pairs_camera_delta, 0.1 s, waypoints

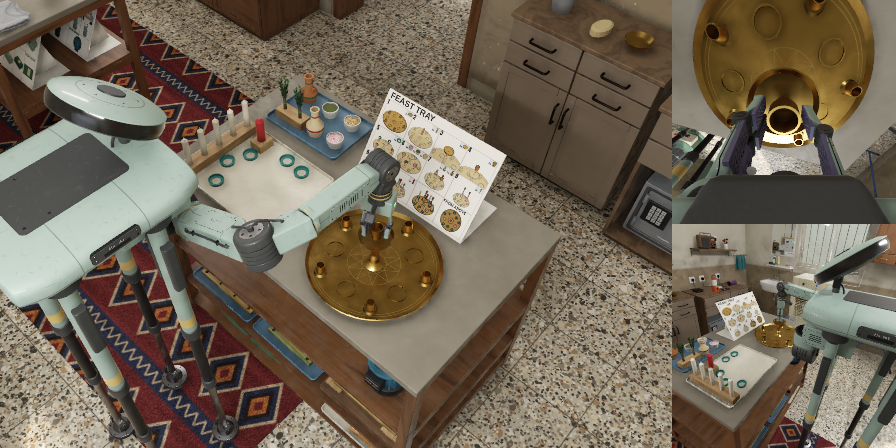R 111 14 1813, 0 63 78, 93 28 -23, 46. Base. Camera 2377, 1 -63 -78

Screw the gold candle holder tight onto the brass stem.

position x=+0 y=+0 z=-1 rotation rx=+0.1 ry=-15.8 rz=-19.5 | base forward=+0 left=+0 turn_left=+0.0
